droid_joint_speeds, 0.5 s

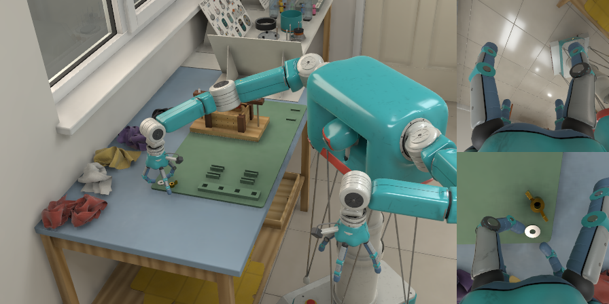R joints 65 42 -53 43 73 -84 12, 604 -395 21, 0 0 -100, 100 -3 0, 36, tips 0 -24 111, 96 0 108, 0 25 111, -93 0 111. L joints 66 92 -52 117 -77 93 -18, 384 397 216, 0 0 -100, 51 -86 0, 126, tips 0 73 123, 73 0 123, 0 -73 123, -73 0 123. Torso joints 403. Base. Camera 1036 1162 1224, -34 -75 -57, -89 45 -6

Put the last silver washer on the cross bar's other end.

[-0.01, -0.02, 0.00, -0.03, -0.01, 0.02, -0.01, 0.71, 0.000, 0.000, 0.000, 0.000, 0.000, 0.000, 0.000, 0.000, 0.000, 0.000, 0.000, 0.000, 0.00, 0.00, 0.00, 0.00, 0.00, 0.00, 0.00, 0.00, 0.000, 0.000, 0.000, 0.000, 0.000, 0.000, 0.000, 0.000, 0.000, 0.000, 0.000, 0.000, 0.000, 0.000, 0.000, 0.000]
